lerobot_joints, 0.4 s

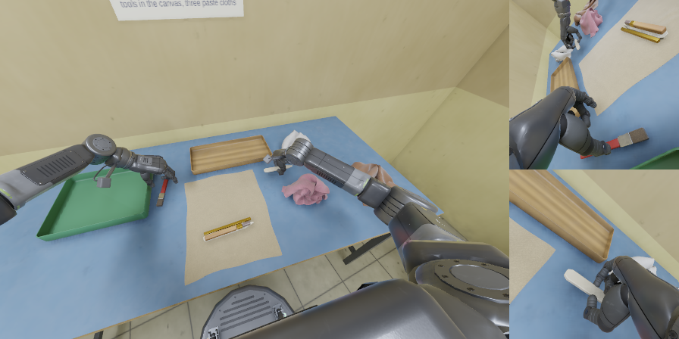R joints 42 44 -48 94 33 -65 42, 551 -267 28, 1 0 -100, 100 -2 1, 7, tips 18 31 106, 18 62 108, 7 45 62, -10 43 56, -22 41 51. L joints 83 38 -98 64 126 -57 -81, 567 193 77, 12 0 -99, 0 100 0, 49, tips 15 -5 126, 21 -90 127, 5 -50 105, -10 -40 66, -21 -39 60. Torso joints 310. Base. Camera 84 -22 600, 64 -19 -74, -27 -96 1
{"right_j1.pos": 42.0, "right_j2.pos": 44.4, "right_j3.pos": -48.3, "right_j4.pos": 93.9, "right_j5.pos": 33.1, "right_j6.pos": -64.7, "right_j7.pos": 41.6, "right_grip.pos": 8, "right_thumb_x.pos": 18.0, "right_thumb_y.pos": 31.1, "right_thumb_z.pos": 106.3, "right_index_x.pos": 18.1, "right_index_y.pos": 61.8, "right_index_z.pos": 108.0, "right_middle_x.pos": 6.6, "right_middle_y.pos": 45.3, "right_middle_z.pos": 62.5, "right_ring_x.pos": -10.0, "right_ring_y.pos": 43.2, "right_ring_z.pos": 55.8, "right_little_x.pos": -21.6, "right_little_y.pos": 41.4, "right_little_z.pos": 50.9, "left_j1.pos": 83.4, "left_j2.pos": 38.2, "left_j3.pos": -98.0, "left_j4.pos": 64.0, "left_j5.pos": 126.4, "left_j6.pos": -57.1, "left_j7.pos": -81.2, "left_grip.pos": 51, "left_thumb_x.pos": 15.0, "left_thumb_y.pos": -5.5, "left_thumb_z.pos": 126.2, "left_index_x.pos": 20.8, "left_index_y.pos": -89.7, "left_index_z.pos": 127.2, "left_middle_x.pos": 5.0, "left_middle_y.pos": -50.1, "left_middle_z.pos": 105.2, "left_ring_x.pos": -9.7, "left_ring_y.pos": -40.5, "left_ring_z.pos": 65.8, "left_little_x.pos": -21.1, "left_little_y.pos": -38.7, "left_little_z.pos": 59.9, "t1.pos": 310.0, "forward.pos": 0.0, "left.pos": 0.0, "turn_left.pos": 0.0}

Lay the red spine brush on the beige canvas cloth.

{"right_j1.pos": 42.0, "right_j2.pos": 44.4, "right_j3.pos": -48.3, "right_j4.pos": 94.0, "right_j5.pos": 33.1, "right_j6.pos": -64.7, "right_j7.pos": 41.6, "right_grip.pos": 0, "right_thumb_x.pos": 18.1, "right_thumb_y.pos": 38.9, "right_thumb_z.pos": 102.1, "right_index_x.pos": 19.8, "right_index_y.pos": 51.9, "right_index_z.pos": 103.3, "right_middle_x.pos": 6.6, "right_middle_y.pos": 44.5, "right_middle_z.pos": 63.2, "right_ring_x.pos": -10.1, "right_ring_y.pos": 43.5, "right_ring_z.pos": 55.6, "right_little_x.pos": -21.2, "right_little_y.pos": 40.9, "right_little_z.pos": 51.1, "left_j1.pos": 83.4, "left_j2.pos": 38.2, "left_j3.pos": -98.0, "left_j4.pos": 64.0, "left_j5.pos": 126.4, "left_j6.pos": -57.1, "left_j7.pos": -81.2, "left_grip.pos": 75, "left_thumb_x.pos": 15.0, "left_thumb_y.pos": 12.5, "left_thumb_z.pos": 123.3, "left_index_x.pos": 15.3, "left_index_y.pos": -105.8, "left_index_z.pos": 124.1, "left_middle_x.pos": 6.3, "left_middle_y.pos": -42.6, "left_middle_z.pos": 75.8, "left_ring_x.pos": -9.7, "left_ring_y.pos": -40.1, "left_ring_z.pos": 65.3, "left_little_x.pos": -20.8, "left_little_y.pos": -38.6, "left_little_z.pos": 59.9, "t1.pos": 310.0, "forward.pos": 0.0, "left.pos": 0.2, "turn_left.pos": 0.0}
